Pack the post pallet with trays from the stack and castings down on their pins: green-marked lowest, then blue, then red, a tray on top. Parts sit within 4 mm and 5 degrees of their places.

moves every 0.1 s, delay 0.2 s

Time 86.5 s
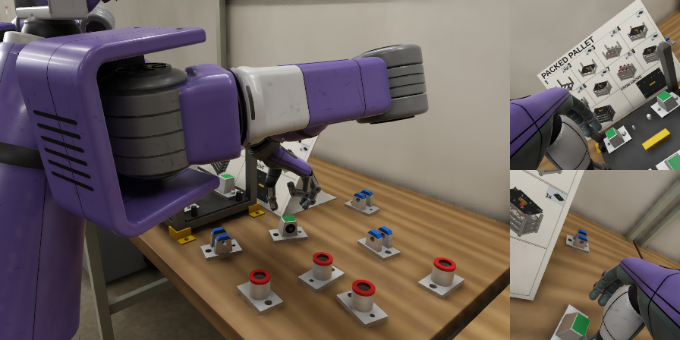C521 R519592441500600500598500522050t515514624i524579625m506579625r490540566e544521383 L435552495500600500421499439046t515484624i524423625m506423626r490460566e346521466

L460473515500501500500
L466477512
L473482509
L483489506
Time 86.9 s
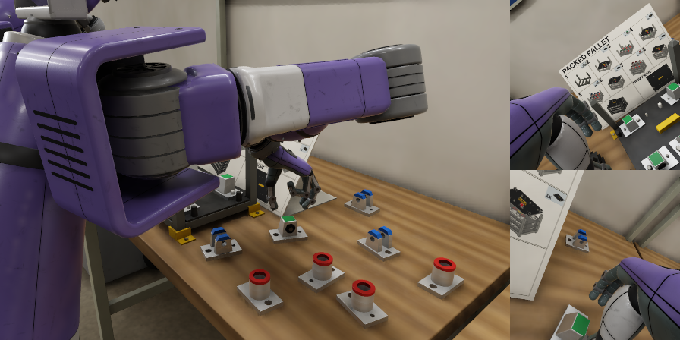C521 R519592441500600500598500522050t515514624i524579625m506579625r490540566e543521384 L418540501500600500420500440046t515484624i524423625m506423626r490460566e337521458

L493495504
L499499501
L501500500500501500500
hold
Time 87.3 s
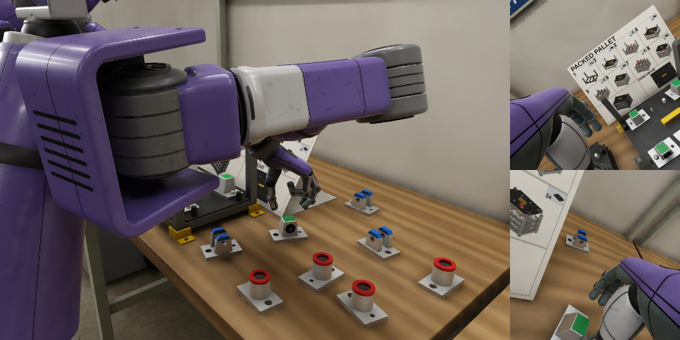C521 R519592441500600500598500522050t515514624i524579625m506579625r490540566e543521384 L412536503500600500420500440046t515484624i524423625m506423626r490460566e335521456

hold
hold
R500512500
R500523500
R500527500
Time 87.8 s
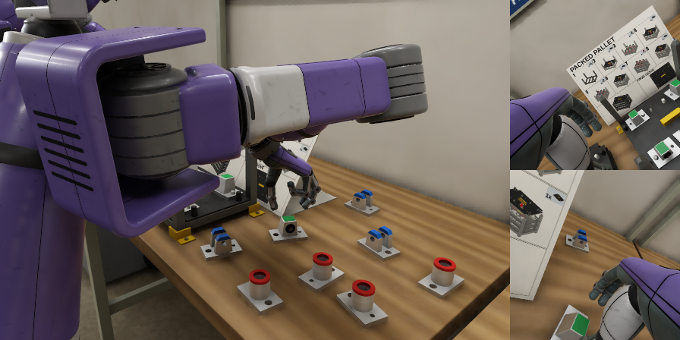C521 R519592441500600500598500522050t515514624i524579625m506579625r490540566e543521384 L412536503500600500419500441046t515484624i524423625m506423626r490460566e335521456

R500523501e498511504
R500517500e498508503
R500511500e499504502
hold
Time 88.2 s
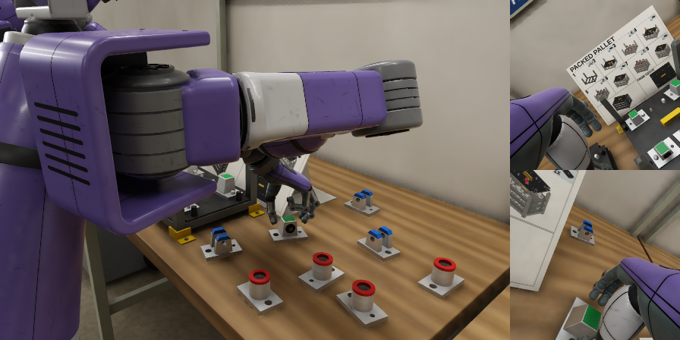C521 R519601441500600500598500522050t515514624i524579625m506579625r490540566e543527385 L413536503500600500419500441046t515484624i524423625m506423626r490460566e335521456

R500502500
hold
hold
Rt500506500i500494500m500495500
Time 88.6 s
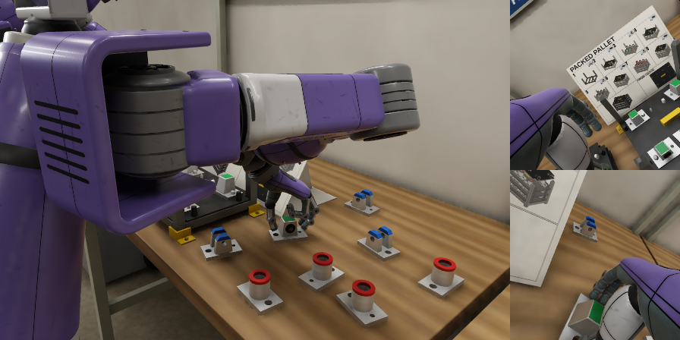C521 R519604441500600500598500522050t515514624i524579625m506579625r490540566e542528386 L413536503500600500419500441046t515484624i524423625m506423626r490460566e335522456

Rt500512500i500489500m500489500
Rt500512500i500488500m500488500
Rt500504500i500499500m500496500
Rt501509498i499495499m500496499r500500499
Rt503523493i498489497m500491496r500500497
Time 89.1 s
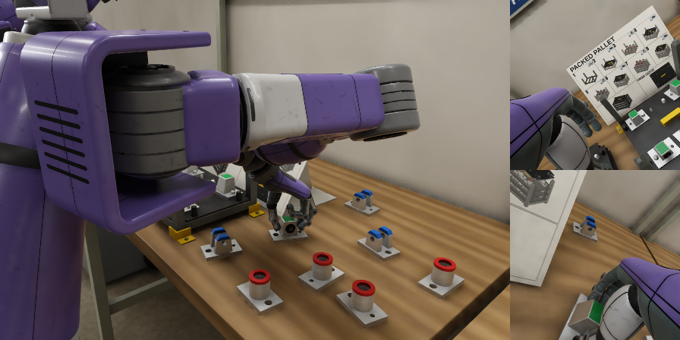C521 R519604441500600500598500522032t515523624i524570626m506570625r490540566e542528386 L413536503500600500419500441046t515484624i524423625m506423626r490460566e335522456

Rt504536485i498481494m499483493
Rt504536485i498481494m499483493r500500497
Rt504536484i498479493m499481492r500500497
hold
R498493500500499500500r500500497
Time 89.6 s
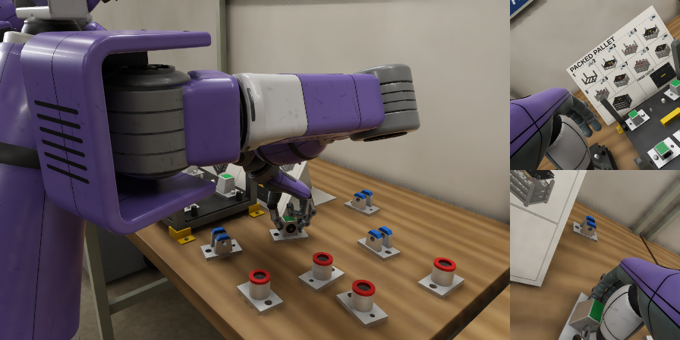C521 R519604441500600500598500522026t515527623i524568625m506568625r490540563e542528386 L413536503500600500419500441046t515484624i524423625m506423626r490460566e335522456

R494482501t504534486i497480494m500482493r500500497
R488476503500495500500t503531488i498482495m500484494
R481476504500487500500t503529489i498484495m500485494r500501497
R475480504500481500500t502525491i498485495m499487495
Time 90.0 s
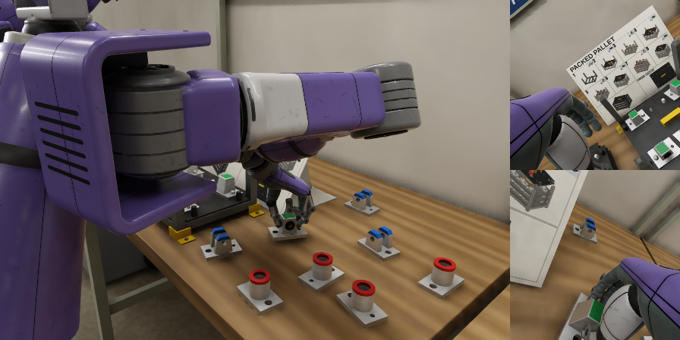C521 R518601441500600500597500523026t515527624i524568625m506568625r490540559e543527386 L413536503500600500419500441046t515484624i524423625m506423626r490460566e335522456

R472483505500480500500t502522493i498487496m499489496e495486507
R471487505500480500500t502520494i499488497r500501499e494488509
R471488506500480500500t502519494i499489497m500490496e493490509
R470490507500480500500t502520494r499502499e494492509
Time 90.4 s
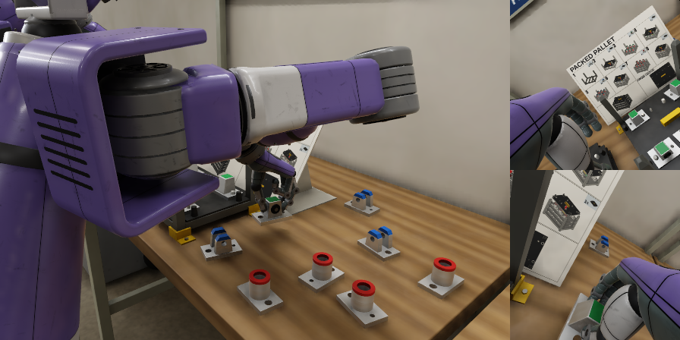C521 R508593443500600500590500544026t515527624i523568625m506568625r490541556e541521387 L413536503500600500419500441046t515484624i524423625m506423626r490460566e335521456

R470489509500480500500t502523493i498488497m500489496
R471491509500480500500t503528490i498485495m499486495
R471489511500479500500t503530489i498484495m499485494
R472490513500480501500t504532488i498483495m499484494
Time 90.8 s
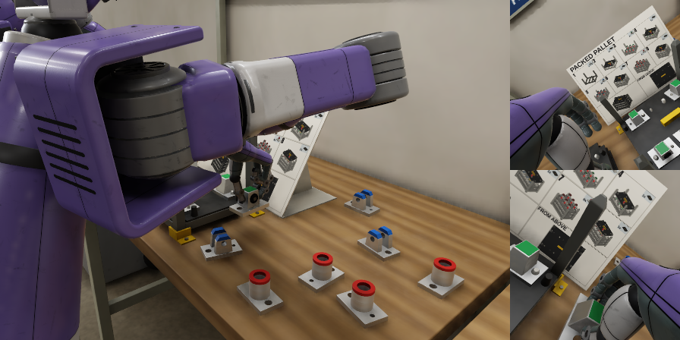C521 R496589446501600500574500568027t515526624i524568625m507568625r489543555e539518391 L413536503500600500419500441046t515484624i524423625m506423626r490460566e335521456

R473490515500480501500e492491509
R476490518500480500500e493490508
R478490521500480500500t503530489i498484495m499485494e492491508
R480489524500480500500t503528490i498485495m499487495
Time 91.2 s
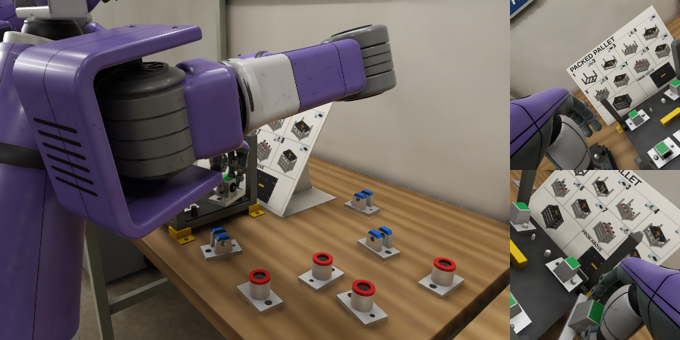C521 R484585451500600500551500586026t515526624i524567625m506567625r489544555e536515395 L413536503500600500419500441046t515484624i524423625m506423626r490460566e335522456

R483490526500480501500t503526492i498486496m500488496
R487490528501480501500t503524492i499487496
R490491528501480501500t503523493i499488497m500489496
R491492530501480500500t502522493
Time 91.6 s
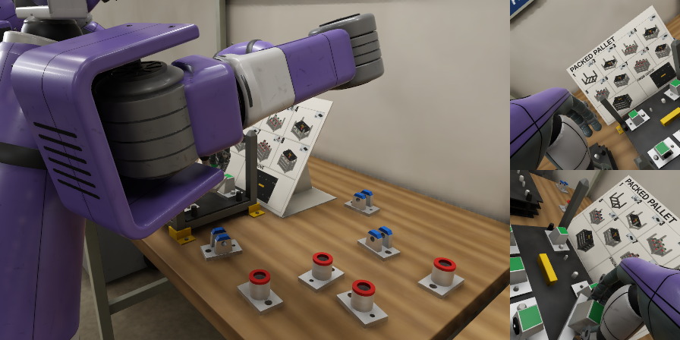C521 R475581461501600499524500597026t514526624i524567625m506567625r489544555e532512399 L413536503500600500419500441046t515484624i524423625m506423626r490460566e335521456

R493493531500480500500t502521494i498489497m499490496e492496508
R495494531500480500500e491498509
R496494532500479501500e491500509
R496496532501480501500t502522494
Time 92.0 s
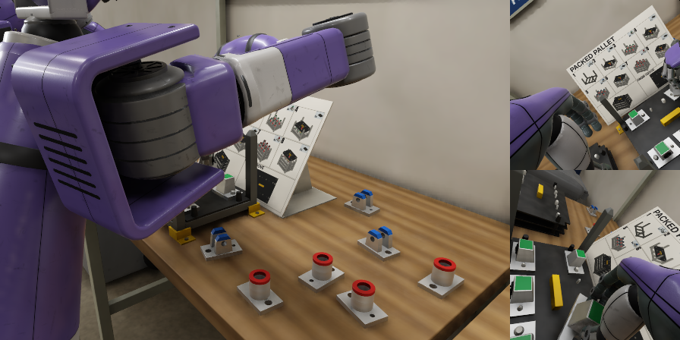C521 R472578473501600500495500600026t515526624i524567626m507567625r489544555e530511402 L413536503500600500419500441046t515484624i524423625m506423626r490460566e335521456

R497500532501480500500t503524493i498488496m499489496
R497508530501480500500t503525492i498487496
R498515526501479500500
R499522518500480500500
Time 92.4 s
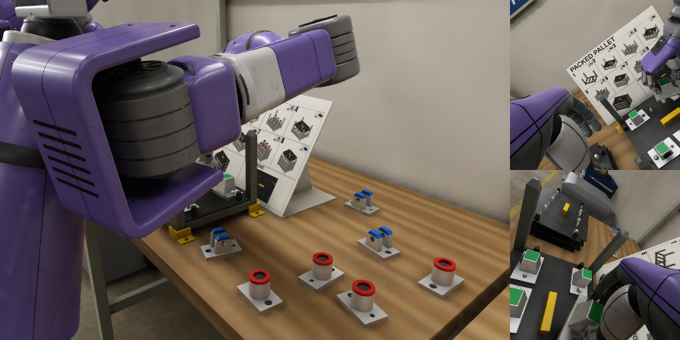C521 R470576486500600500467500594026t515526624i524567625m506567625r489544555e525513407 L413536503500600500419500441046t515484624i524423625m506423626r490460566e335521456

R499524510500482500500m500488496
R499521503501486500500
R500511500
hold
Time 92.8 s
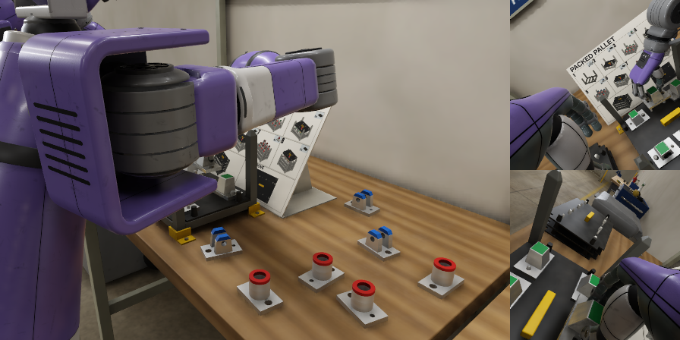C521 R469584494500600500442500581026t515526624i523567625m506567625r489544555e520525412 L413536503500600500419500441046t515484624i524423625m506423626r490460566e335521456

hold
Rt502524493m500489496
R500502501
R501506502499500500500
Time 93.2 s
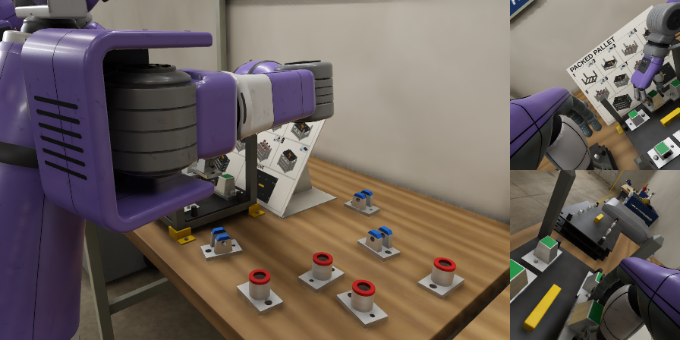C521 R469587494500600501437499578026t515526624i523567625m506567625r489544555e520528412 L413536503500600500419500441046t515484624i524423625m506423626r490460566e335521456

R501511501t502523493i499488497m499490496
R500512501t502522493i499489497
R500512500t502521494
R500511500t502520494i499490497m500491497
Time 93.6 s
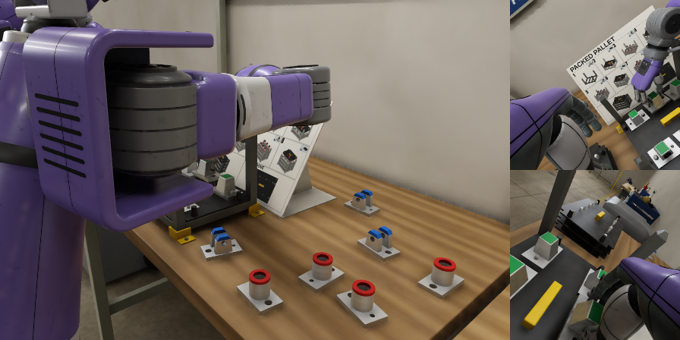C521 R469590495500600500437500578026t515526624i524567626m506567625r489544555e519530412 L413536503500600500419500441046t515484624i524423625m506423626r490460566e335521456

R500508500t502521494i499489497e499501501
R500504500
hold
hold
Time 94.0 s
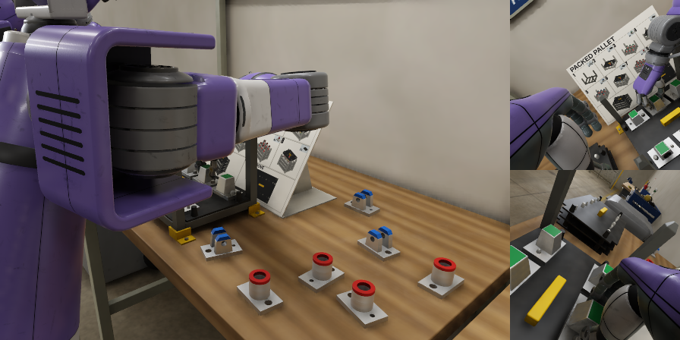C521 R469594495500600500437500578027t515526624i524567626m507567625r489544555e518532413 L413536503500600500419500441046t515484624i524423625m506423626r490460566e335521456

Rt501516496i499492498m499493497 L495511513t500497500i500503500m500503500
R500500500t500505499i500497499m500497499 L489522526t500495500i500505500m500506500
R500499500t500499500i500501500m500501500 L485531536t500495500
R500497500t500499500i500501500m500501500 L483534540t501494499m500503499
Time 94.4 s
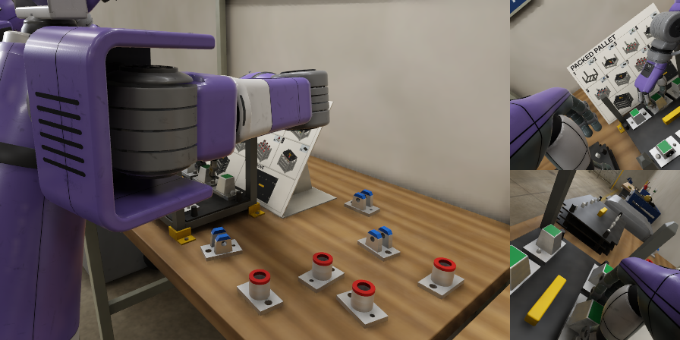C521 R469594495500600500437500578027t515526624i524567626m507568625r489544555e518532413 L411539506500600500419500441043t515482625i524425625m506424626r490460566e335522456

R501488499t500499500i500502500m500502500 L483535541t501484497i499508499m500507498r500500497
R503476496t500498500i500502500m500502500 L483536542t500498500i499502500m500502500r500500499
R508465488t500495500i500506500m500505500r500499502 L483534541t500503501i500499500m500499501r500500501
R514459478t500492500i499508500m500508500r501498506e523472482 L483535541r500500502
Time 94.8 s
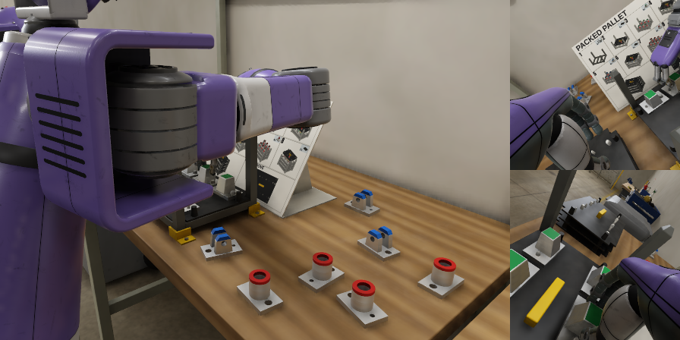C521 R469591495500600500437500578031t515524625i524569626m507569626r489544555e519531412 L404553522500600499419499441025t516471623i524431625m506431624r490460565e336523456

R521459467r501497506 L483536541m500498500
R525467460t500496500r501498507 L484535540
R527474456t500499500r500499505 L484533539e521502519
R528477455r500500504 L485531537e525504520
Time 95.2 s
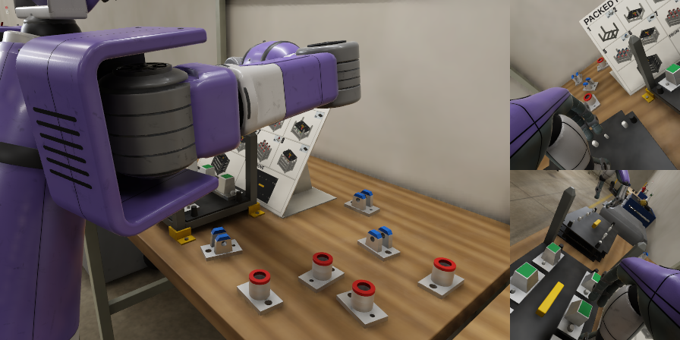C521 R476575484500600501437500578046t515517625i524577626m507577626r490541561e528520405 L397568539500600499419499441034t515477625i524428625m506429625r490460566e341524462

R529480454499502500500 L488524531
R531481454499504500500e525487450 L492520522
R533482453499509500500 L496510513
R533483453499513500500 L498503504501499501500
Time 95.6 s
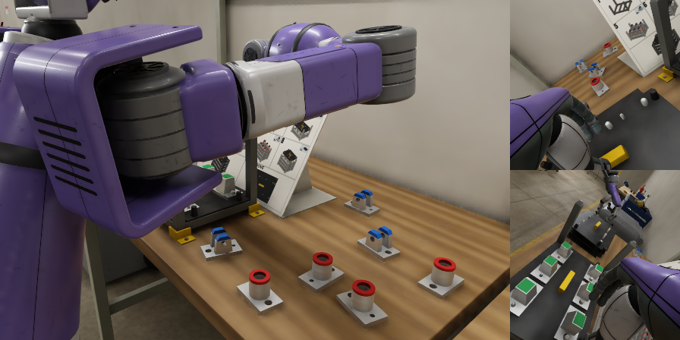C521 R488566466500600501439500579047t515516625i524578626m507578626r490540566e541515387 L391580553500600499419499441034t515477625i524428625m506429625r490460566e351526470

R533484454499515500500
R535484455499516501500
R536485457499517501500e505497442
R538485458499517500500e501499442 L501500500
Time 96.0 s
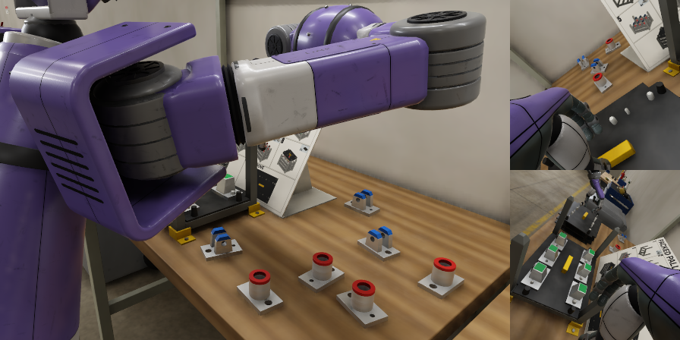C521 R501559447500600501454500589047t515516625i524578626m507578626r490541566e549511364 L390581555500600500420499441034t515477625i524428625m506429625r490460566e354527472

R539484459499516500500e498504444
R540484460499516500500e493507448
R542484460499517500500
R542485462499516500500
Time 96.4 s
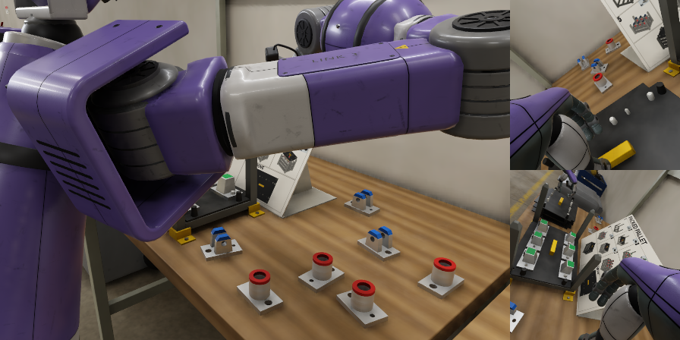C521 R517552429500600501476499597047t515516625i524578626m507578626r490541566e550512339 L391581555500600500420500440034t515477625i524428625m506429625r490460566e354527472

R544484463499516500500
R545485464499517500500
R545484464499517500500
R545484465499516500500
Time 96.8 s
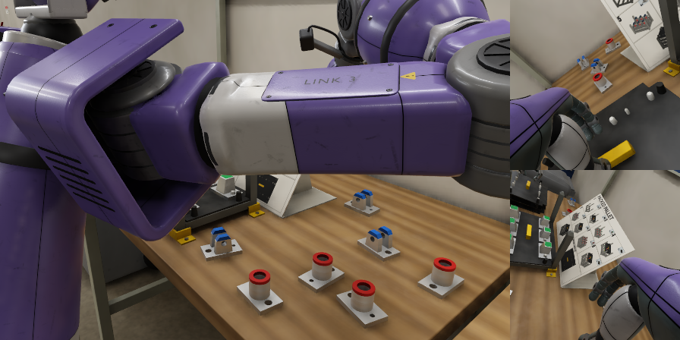C521 R534546414500600500499500600047t515516625i524578626m507578626r490541566e546516320 L391581555500600500420499441034t515477625i524428625m506429625r490460566e354527472

R543485467499515500500
R541486469499515499500
R534488474499513499500
R524492481499509500500
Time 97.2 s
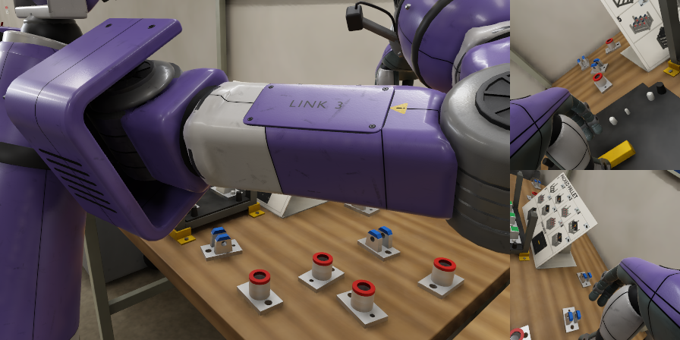C521 R553539400499600500522500598047t515516625i524578626m507578626r490541566e541521309 L391581555500600500420499441034t515477625i524428625m506429625r490460566e354527472

R514496489
R505499497
R501500501500501499500
R500500501
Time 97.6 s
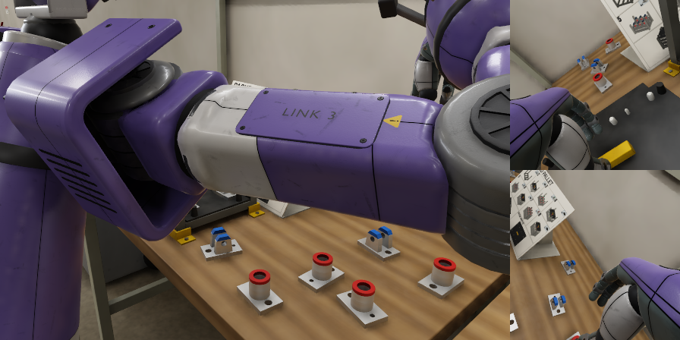C521 R561536393499600500532501595047t515516625i524578626m507578626r490541566e539522306 L391581555499600500420499441034t515477625i524428625m506429625r490460566e354527472

hold
L500502500
L500512501500501500500
L500522501500501499500
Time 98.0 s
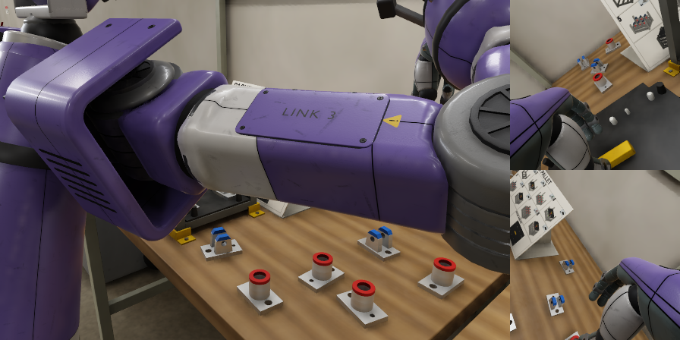C521 R561536393500600500533500594047t515516625i524578626m507578626r490541566e539522306 L391581555499600500420499441034t515477625i524428625m506429625r490460566e354527472

L500526500
L499523500
L500517500
L500511500
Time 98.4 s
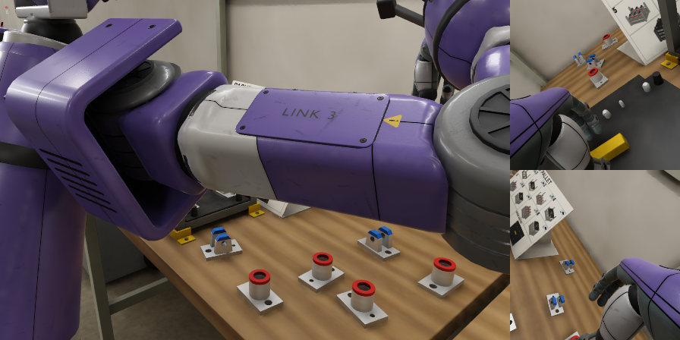C521 R561536393500600500533500594047t515516625i524578626m507578626r490541566e539522306 L391590555500600500419500441034t515477625i524428625m506429625r490460566e355530473

L500505500
L500502500
hold
hold
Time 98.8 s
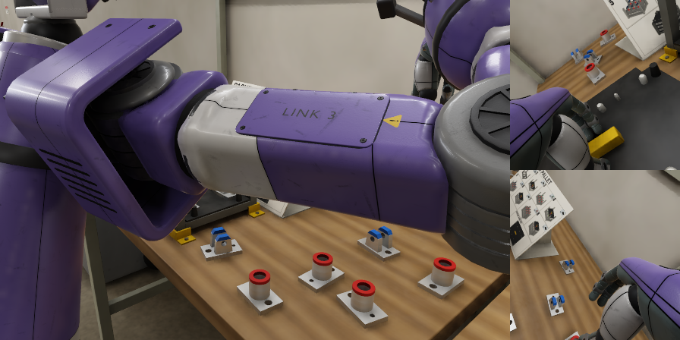C521 R561536393500600500533500594047t515516625i524578626m507578626r490541566e539522306 L391594555500600500419500441034t515477625i524428625m506429625r490460566e356532473

Lt500496500i500503500m500503500
Lt500490500i500508500m500508500
Lt500487500i500512500m500512500
Lt500489500i500512500m500512500
Lt500495498i499503499m500502499r500500499
Lt501490496i499502498m500502498r500500497
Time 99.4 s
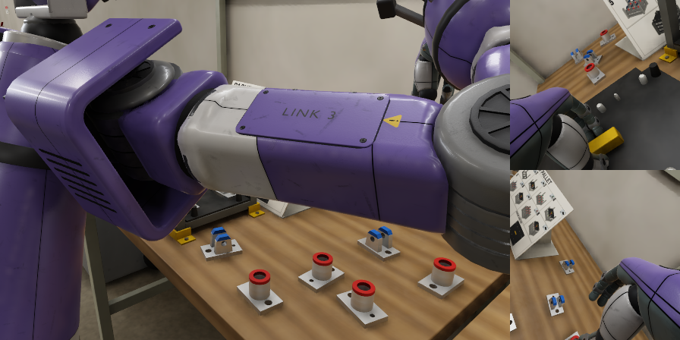C521 R561536393500600500533500594047t515516625i524578626m507578626r490541566e539522306 L391594555500600500419500441019t515470625i524435626m506436625r490460566e356532473

Lt502482493i498505497m500505496
Li499507497m499507496r500500497
Lt501483494i499509497m499509496r500500497
hold
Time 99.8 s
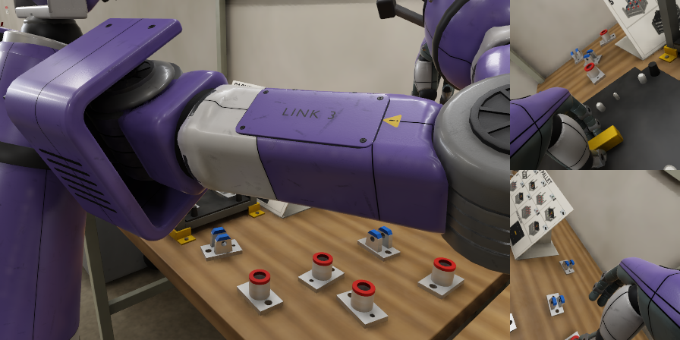C521 R561536393500600500533500594047t515516625i524578626m507578626r490541566e539522306 L391594555500600500419500441011t516465624i523438625m507438625r490460564e356532473

Lr500500497
Lr500500497
Li499508498
Lr500499497
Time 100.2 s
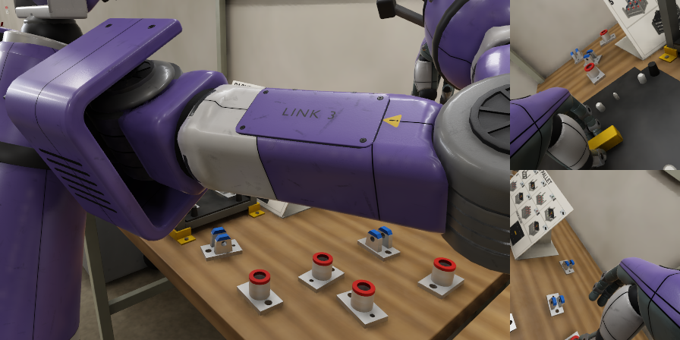C521 R561536393500600500533500594047t515516625i524578626m507578626r490541566e539522306 L391594555500600500419500441011t515465624i524439624m506439624r490460560e356532473

hold
hold
L500498499r500499499
hold
hold
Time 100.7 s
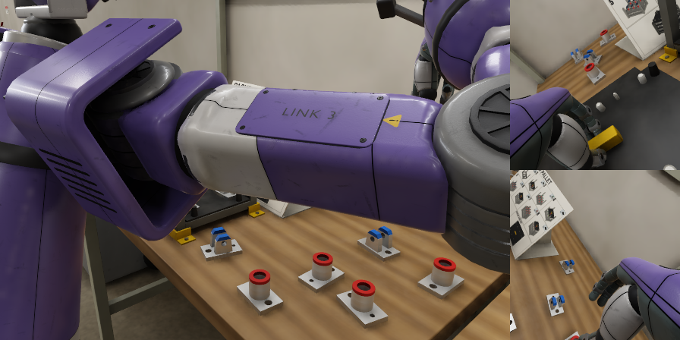C521 R561536393500600500533500594047t515516625i524578626m507578626r490541566e539522306 L391594555500600500419500441011t515465624i524439625m506439624r490459557e356532473

Lr500499499
hold
L500492500
L500481500
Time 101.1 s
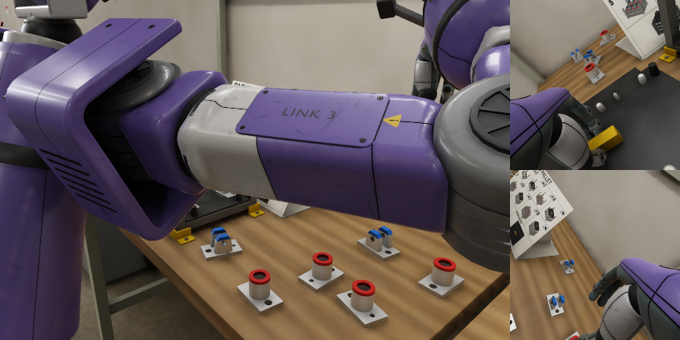C521 R561536393500600500533500594047t515516625i524578626m507578626r490541566e539522306 L391594555500600500419500441011t515465624i524439625m506439624r490458556e356532473

L501468499
L502456498
L502451497
L504451496
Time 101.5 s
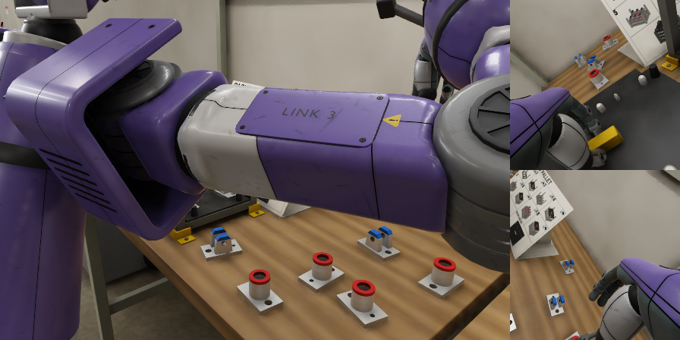C521 R561536393500600500533500594047t515516625i524578626m507578626r490541566e539522306 L391585555500600500419500441011t515465624i524439625m506439624r490457555e354530472

L506453493e495484497
L510454489
L515456484500499500500
L520461479
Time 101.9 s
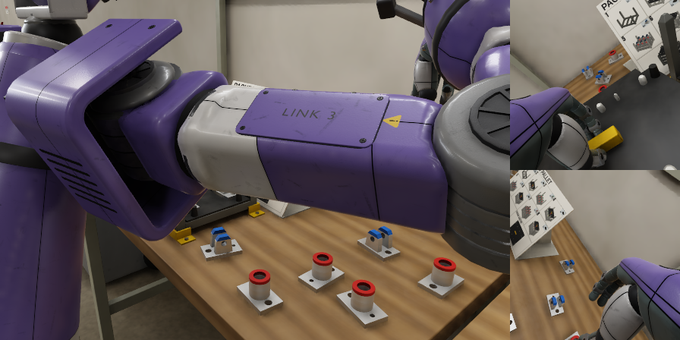C521 R561537393500600500533501594047t515516625i524578626m507578626r490541566e539522306 L393565553500600500419500441011t515465624i524439625m506439624r490457555e352524471

L524469474
L528477469
L530485467
L532489466
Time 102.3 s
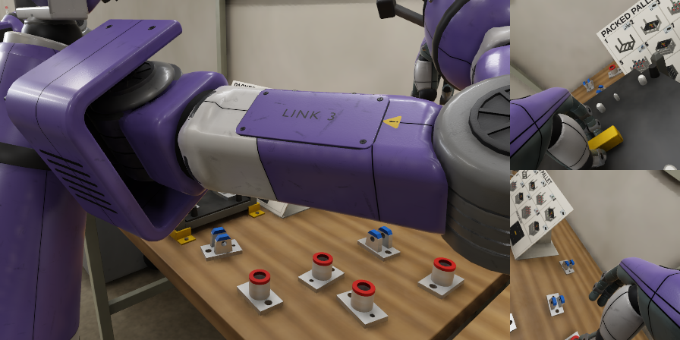C521 R561536393500600500533500594047t515516625i524578626m507578626r490541566e539522306 L401551544500600500420500440011t515465624i524439625m506439624r490457555e348520468

L533494465
L533496465500499499500
L533498464
L532498465
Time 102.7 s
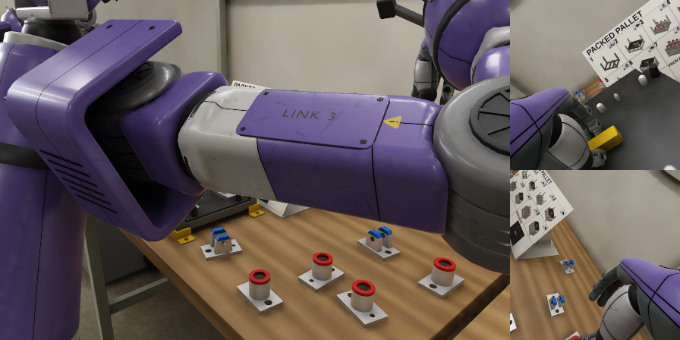C521 R561536393500600500533500594047t515516625i524578626m507578626r490541566e539522306 L415547529500600500420500440011t515465624i524439625m506439624r490457555e345520466

L533499465499500500500
L533499464e506494506
L533499465e509493507
L533498465e511493508
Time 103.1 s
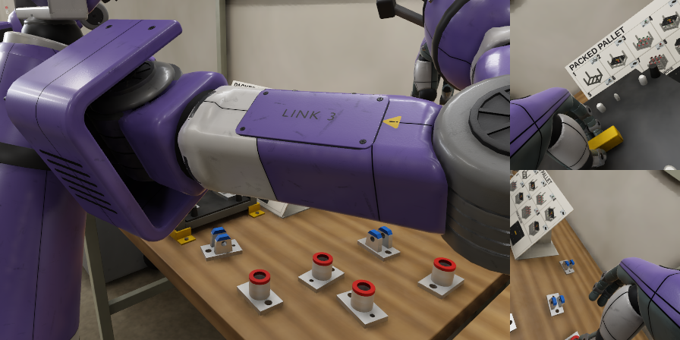C521 R561536393500600500533500594047t515516625i524578626m507578626r490541566e539522306 L428547515500600500421500439011t515465624i524439625m506439624r490457555e346520466

L532500465500499500500
L533499464
L532501465t501484494i498509497m500508497
L531501466
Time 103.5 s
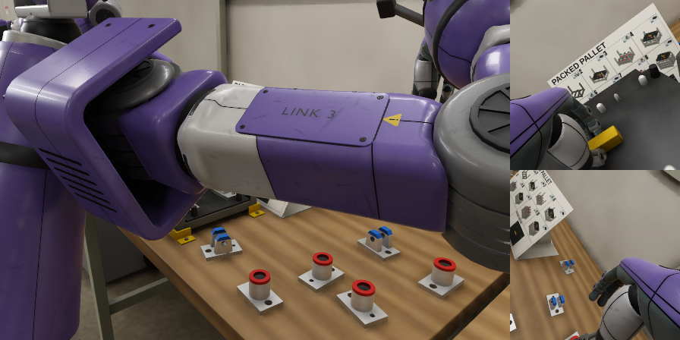C521 R561536393500600500533500594047t515516625i524578626m507578626r490541566e539522306 L442547500500600501421501439011t515465624i524439625m506439624r490457555e350518469

L528503469
L522506477e517493509
L514507485
L506503493
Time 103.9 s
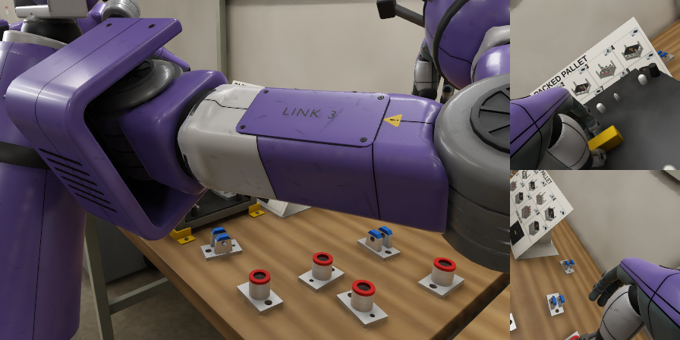C521 R561536393500600500533500594047t515516625i524578626m507578626r490541566e539522306 L454549487500600501421501438011t515465624i523439625m506439625r490457555e359516475

hold
hold
hold
hold
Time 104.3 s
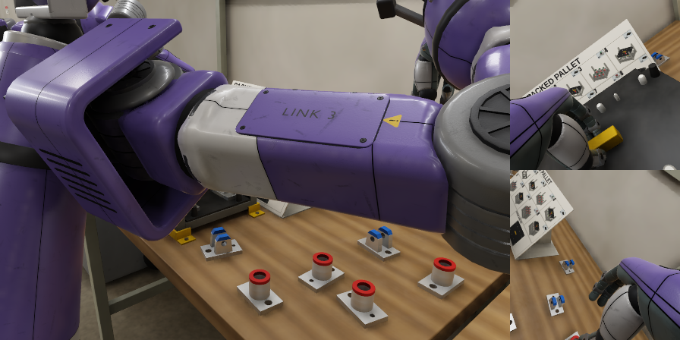C521 R561536393500600500533500594047t515516625i524578626m507578626r490541566e539522306 L457550484500600501421501438011t515465624i523439625m506439625r490457555e363514476

hold
L500500500
hold
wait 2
L499502500500499498500
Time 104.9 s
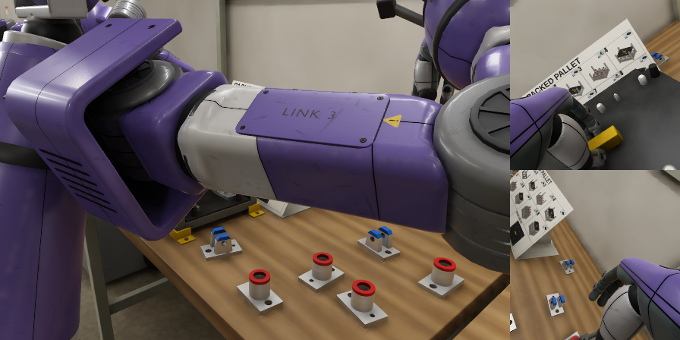C521 R561536393500600500533500594047t515516625i524578626m507578626r490541566e539522306 L457551484500600500421501439011t515465624i523439625m506439625r490457555e363515476

L498507500501499497500
L498511500
L500512500
L500512500
